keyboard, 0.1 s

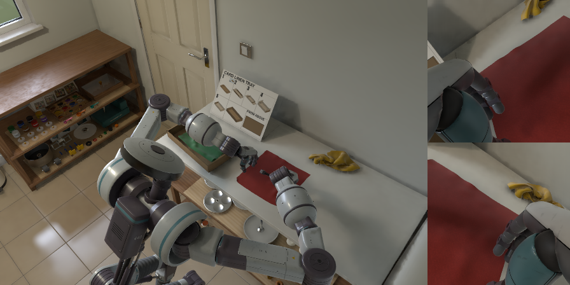R 280 1443 1084, -4 100 0, 66 2 75, 42, tips 21 27 153, 30 89 154, 6 89 154. L 104 1444 1251, 0 100 -3, -71 -2 -70, 42, tips 21 -27 153, 30 -89 154, 6 -89 154. Base. Camera 2293, -4 71 71, 100 6 0

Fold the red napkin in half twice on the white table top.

R> d7 f1 w8 k1 e1 L> d8 f2 w8
